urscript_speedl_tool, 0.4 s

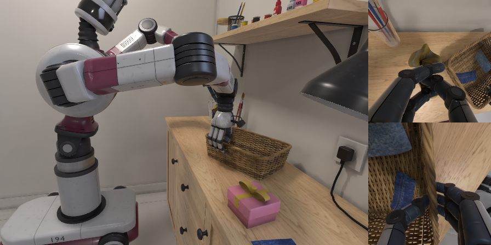R 159 314 752, 0 100 0, -78 0 -62, 3, tips 0 -6 145, 23 14 146, 0 15 147, -23 15 146. L 195 174 1027, 48 87 -8, 6 -12 -99, 0, tips 0 -7 140, 23 15 139, 0 -19 153, -23 15 139. Camera 391, 1 28 96, 100 -3 0

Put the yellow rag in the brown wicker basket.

speedl(in_tool([-0.004, 0.005, -0.001, 0.00, 0.00, 0.00]), a=5) # right
rq_move(255) # right
set_thumb([0.000, 0.000, 0.000]) # right
set_index([0.000, 0.000, 0.000]) # right
set_middle([0.000, 0.000, 0.000]) # right
set_ring([0.000, 0.000, 0.000]) # right
speedl(in_tool([0.000, 0.000, 0.000, 0.00, 0.00, 0.00]), a=5) # left
rq_move(255) # left
set_thumb([0.000, 0.000, 0.000]) # left
set_index([0.000, 0.000, 0.000]) # left
set_middle([0.000, 0.000, 0.000]) # left
set_ring([0.000, 0.000, 0.000]) # left
